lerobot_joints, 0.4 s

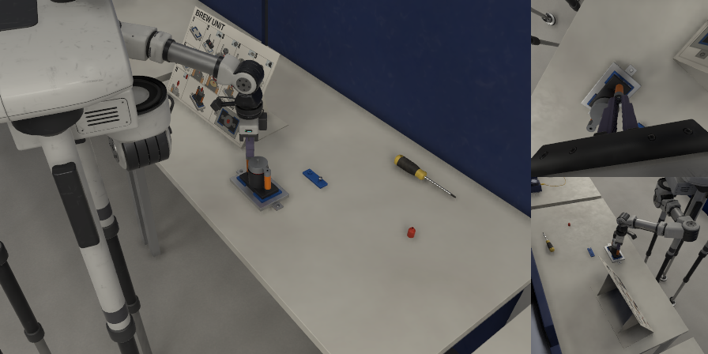R joints -100 100 97 136 89 78 164, 524 184 111, 0 0 -100, 33 94 1, 10. Torso joints 671. Base. Camera 202 -870 988, 25 71 -66, 95 -33 0
{"j1.pos": -99.7, "j2.pos": 99.8, "j3.pos": 97.2, "j4.pos": 135.6, "j5.pos": 88.6, "j6.pos": 77.9, "j7.pos": 164.3, "grip.pos": 9, "t1.pos": 670.8, "forward.pos": 0.0, "left.pos": 0.0, "turn_left.pos": 0.0}

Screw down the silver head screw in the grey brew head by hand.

{"j1.pos": -99.7, "j2.pos": 99.6, "j3.pos": 97.3, "j4.pos": 135.6, "j5.pos": 88.3, "j6.pos": 77.8, "j7.pos": 164.5, "grip.pos": 22, "t1.pos": 670.8, "forward.pos": 0.1, "left.pos": 0.0, "turn_left.pos": 0.0}
